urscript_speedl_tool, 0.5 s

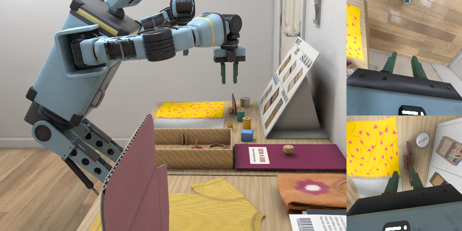R 195 344 1536, -1 100 0, 100 1 5, 32. L 44 284 1906, 0 100 0, 10 0 100, 40. Base. Camera 467, -1 29 96, 100 5 0

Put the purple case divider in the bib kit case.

speedl(in_tool([-0.011, 0.027, 0.038, 0.00, 0.00, 0.20]), a=5) # right
rq_move(182) # right
speedl(in_tool([0.000, 0.000, 0.000, 0.00, 0.00, 0.00]), a=5) # left
rq_move(162) # left
set_base([0.000, 0.000, 0.000])
